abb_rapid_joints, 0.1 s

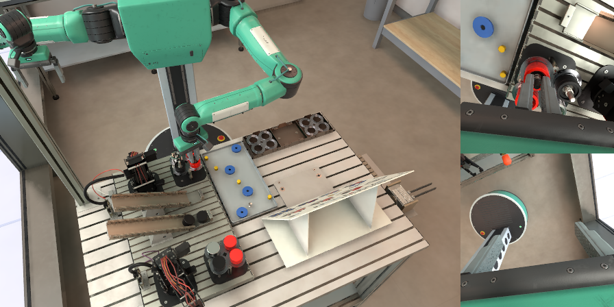R joints 110 98 -76 134 -67 116 -139, 295 -449 1169, -1 -1 -100, 0 -100 1, 110. L joints 78 19 -87 97 -101 91 -81, 550 5 932, 0 0 -100, 38 -93 0, 12. Torso joints 661. Base. Camera 1331 -14 1926, -61 12 -78, 21 98 -1
T_ROB_R: MoveAbsJ [109.6,98.4,-75.7,134.5,-67.0,116.2,-139.0], vmax, fine, tool0;
T_ROB_R: g_MoveTo 110.0;
T_ROB_L: MoveAbsJ [78.0,19.3,-86.7,96.9,-101.4,90.6,-80.5], vmax, fine, tool0;
T_ROB_L: g_MoveTo 11.8;
Set_torso [660.6];
Set_base [0.0,0.0,0.0];

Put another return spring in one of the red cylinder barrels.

T_ROB_L: MoveAbsJ [78.0,19.3,-86.7,96.8,-101.3,90.6,-80.8], vmax, fine, tool0;
T_ROB_L: g_MoveTo 26.8;
